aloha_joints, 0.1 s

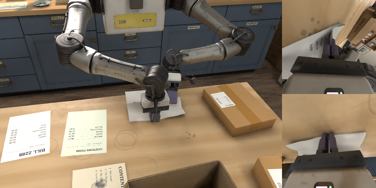R joints 82 13 -92 75 84 -84 -117, 583 -16 873, -1 0 -100, -1 -100 0, 8. L joints 71 35 -94 121 18 -75 1, 522 72 885, 76 -17 -63, 64 -2 77, 2. Torso joints 280. Base. Camera 1201 -194 1503, -76 16 -63, 19 98 1
[1.239, 0.612, -1.638, 2.114, 0.319, -1.316, 0.010, 0.02, 1.427, 0.231, -1.610, 1.316, 1.461, -1.466, -2.034, 0.08, 0.280, 0.000, 0.000, 0.000]

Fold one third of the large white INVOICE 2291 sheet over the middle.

[1.241, 0.616, -1.637, 2.121, 0.322, -1.314, 0.009, 0.00, 1.414, 0.230, -1.621, 1.313, 1.448, -1.450, -2.033, 0.09, 0.278, 0.000, 0.000, 0.000]
